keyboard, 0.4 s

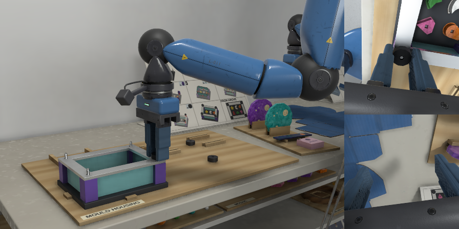R 444 204 1402, 0 100 0, -77 0 -63, 94. L -30 258 800, 0 100 0, -59 0 81, 26. Base. Camera 345, 0 21 98, 100 -1 0

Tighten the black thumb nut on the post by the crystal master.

L> d1 z10
